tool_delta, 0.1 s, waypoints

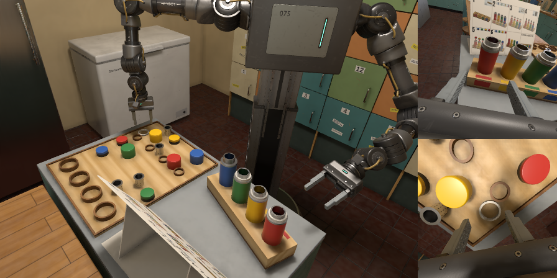R -288 710 1152, 0 100 0, -98 0 -21, 62. L 352 619 606, -82 37 -43, -46 0 89, 74. Base. Camera 1550, 2 57 82, 100 -3 0

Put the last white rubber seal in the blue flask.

R493503506500500500500 L500500500 B500500500
